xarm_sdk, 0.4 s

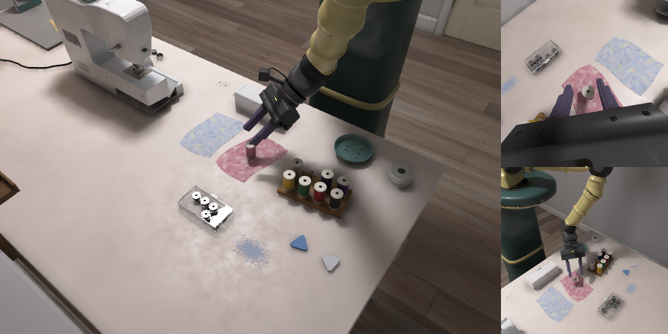R 449 -15 834, 60 -41 -69, -56 -83 0, 44. Camera 991 435 1514, -50 -43 -75, -61 79 -4
arm.set_servo_cartesian([448.6, -15.5, 834.1, -179.9, -46.3, -34.5])
arm.set_gripper_position(342)

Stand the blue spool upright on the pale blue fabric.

arm.set_servo_cartesian([443.7, 66.4, 856.7, -180.1, -47.1, -37.9])
arm.set_gripper_position(272)
